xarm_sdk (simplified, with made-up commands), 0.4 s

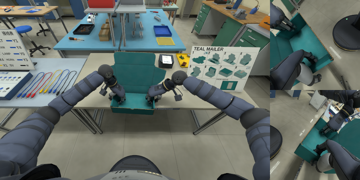R 481 -93 47, 0 0 -100, 0 100 0, 4, tips 15 36 124, 23 55 123, 6 56 123, -10 44 55, -22 42 51. L 487 148 41, 1 42 -91, 1 91 42, 42, tips 15 -21 124, 24 -78 126, 7 -79 125, -10 -40 66, -21 -39 60. Base. Head 2 50. Camera 125 3 587, 64 3 -77, 4 -100 0
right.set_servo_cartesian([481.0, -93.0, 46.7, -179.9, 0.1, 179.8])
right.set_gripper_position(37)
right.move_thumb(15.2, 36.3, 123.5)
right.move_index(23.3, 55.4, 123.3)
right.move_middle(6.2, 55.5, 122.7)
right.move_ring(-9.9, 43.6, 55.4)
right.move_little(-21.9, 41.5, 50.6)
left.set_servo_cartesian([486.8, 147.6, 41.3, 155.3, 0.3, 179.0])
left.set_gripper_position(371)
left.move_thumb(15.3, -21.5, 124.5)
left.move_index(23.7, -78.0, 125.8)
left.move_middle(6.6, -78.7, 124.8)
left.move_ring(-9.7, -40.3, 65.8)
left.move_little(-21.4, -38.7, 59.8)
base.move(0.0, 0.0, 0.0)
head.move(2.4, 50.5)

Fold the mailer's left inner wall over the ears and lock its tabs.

right.set_servo_cartesian([479.1, -94.2, 38.8, -179.7, -0.7, 179.8])
right.set_gripper_position(0)
right.move_thumb(18.2, 56.3, 116.5)
right.move_index(21.4, 45.5, 119.3)
right.move_middle(5.9, 50.5, 120.6)
right.move_ring(-10.0, 43.1, 55.5)
right.move_little(-21.1, 40.9, 51.4)
left.set_servo_cartesian([487.6, 148.4, 40.2, 155.2, 0.3, 179.0])
left.set_gripper_position(314)
left.move_thumb(15.4, -27.9, 124.5)
left.move_index(23.6, -77.3, 125.8)
left.move_middle(6.1, -78.5, 124.8)
left.move_ring(-9.8, -40.4, 65.4)
left.move_little(-21.1, -38.7, 59.8)
